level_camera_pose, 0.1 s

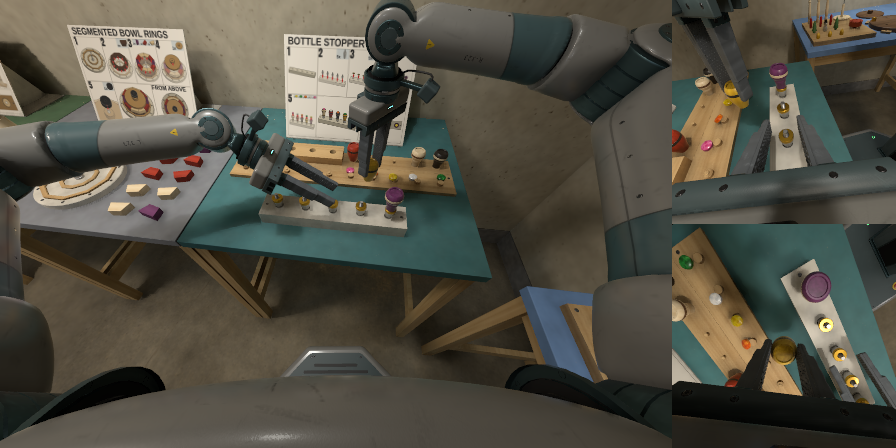R 84 357 440, 0 100 1, -70 1 -72, 40. L -14 377 369, 84 53 -11, -13 0 -99, 42. Base. Camera 470, 0 80 59, 100 0 0
R521589360500600501430501428040 L497594342584553489487500401042 B500500500

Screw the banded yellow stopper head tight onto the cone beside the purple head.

R517586344500600500463500407030
